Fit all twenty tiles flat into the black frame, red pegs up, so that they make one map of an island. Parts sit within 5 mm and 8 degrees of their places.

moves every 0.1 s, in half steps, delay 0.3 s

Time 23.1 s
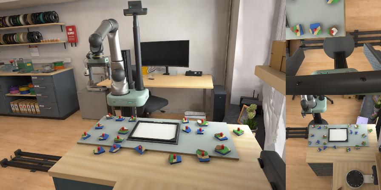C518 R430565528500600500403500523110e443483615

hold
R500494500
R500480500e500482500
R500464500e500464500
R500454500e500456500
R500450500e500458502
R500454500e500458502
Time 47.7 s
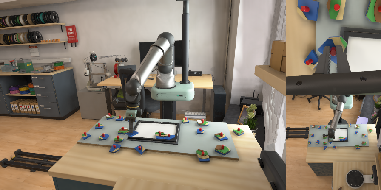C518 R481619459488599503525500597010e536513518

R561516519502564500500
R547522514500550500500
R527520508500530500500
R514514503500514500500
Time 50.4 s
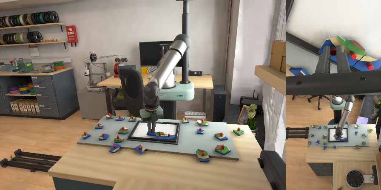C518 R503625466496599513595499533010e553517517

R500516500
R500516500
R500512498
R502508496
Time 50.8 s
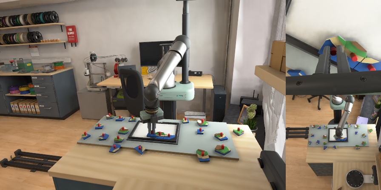C518 R503628466496599513595499533010e552519516

R502504498
hold
R500504500
hold
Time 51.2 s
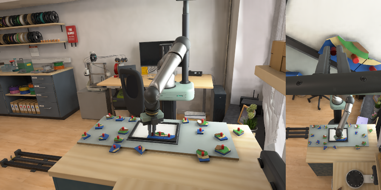C518 R503630465496599513595499533010e552520515

hold
R500504500500500500515
R500504500500500500513
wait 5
R500498500
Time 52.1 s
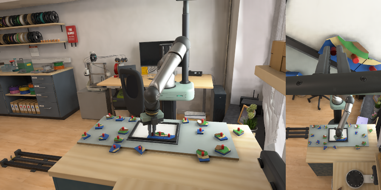C518 R503630465496599513595499533023e552520515

R500494500
R500488500
R500482500
R500474500
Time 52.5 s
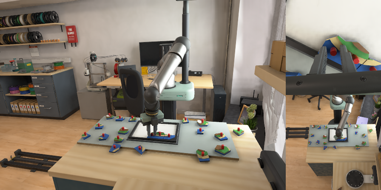C518 R503630465496599513595499533023e552520516

R492472503500494500500
R477478512500486500500
R456486523498476500500e479480508
R433494533496464498500e463480507
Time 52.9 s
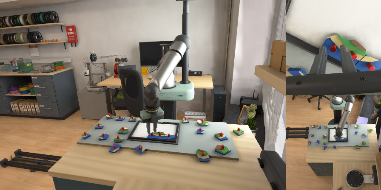C518 R502625466496599513594499534023e552517517

R415498542496454498500e443474510
R400500549496446498500
R396500550496442496500
R394500552496440496500
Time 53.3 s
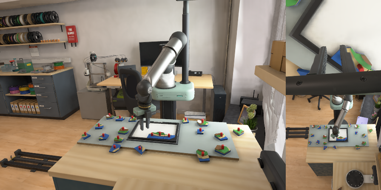C518 R488623472494599509582499557023e544512519

R392500552496440496500
R392500554496440496500
R392498552498440496500
R394498554498440496500
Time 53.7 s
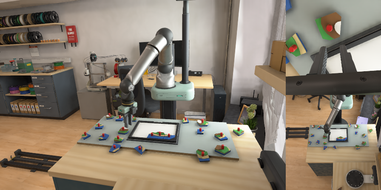C518 R465623483494600504549499587023e523507524

R396500552498440496500
R396500550498442496500
R408500545500448496500
R427500537500460496500
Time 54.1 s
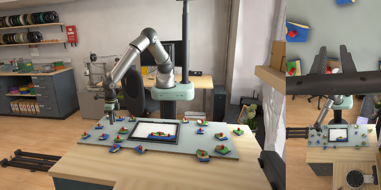C518 R441623495497600500505500600023e502506532

R450500524500472498500
R471500514500484498500
R487500507500492500500
hold
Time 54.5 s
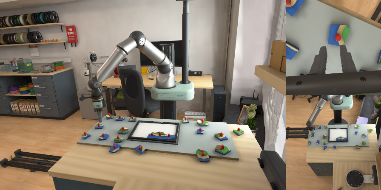C518 R425623503500600500474500596023e488509538

R500500500500500500500
hold
hold
R500510500
R500520500
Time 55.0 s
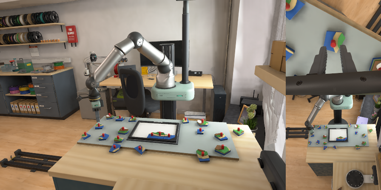C518 R423623504500600500470500595023e487510539

R500528500
R500530500
R500526500
R498520500
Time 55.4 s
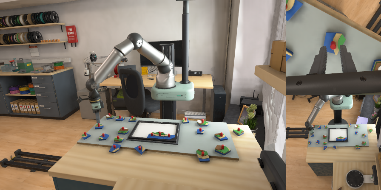C518 R423627504500600500470500595023e486512538

R498510500
R500506500
hold
R502500500500500500476
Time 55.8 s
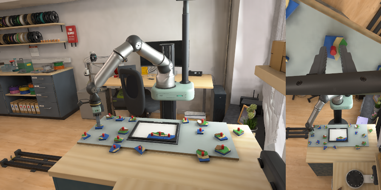C518 R423631504500600500470500595023e484515537

R500500500
hold
hold
R500500500
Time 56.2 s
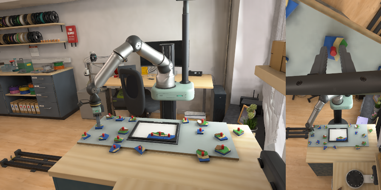C518 R423631504500600500470500595010e484515537

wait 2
R500488500
R500476500
R500462500
R502456498
R515460493500502500500
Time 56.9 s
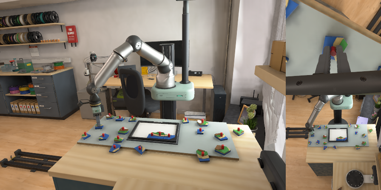C518 R423630504500600500470500595010e485513537

R533472482500504500500
R556486470502506500500
R575494458502508500500
R594500449500510500500
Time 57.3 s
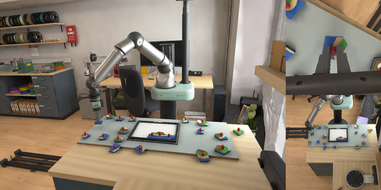C518 R425621503500600500471500596010e489508538

R604500446500510500500
R609500444500510498500
R609500442500512498500
R609500442500512500500e574494476
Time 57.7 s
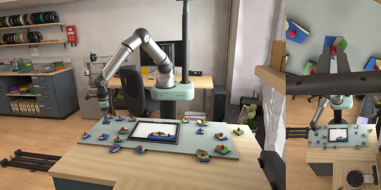C518 R443620493500600500478500597010e502504534

R609502442500512500500e574498476
R605504444500512500500e568504477
R598510447500510500500
R584516456500508500500
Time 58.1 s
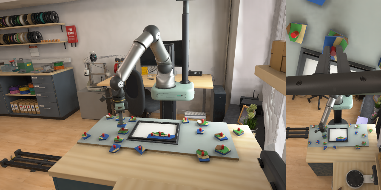C518 R467620481500600500486500599010e518502529

R565520467500506500500
R538518479498504498500
R519512489
R506506496500502500500
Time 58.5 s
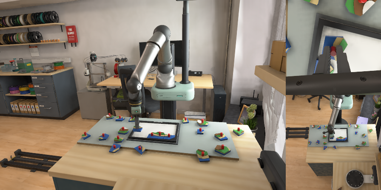C518 R487623470500600501494499600010e529505524

hold
hold
R500500500
hold
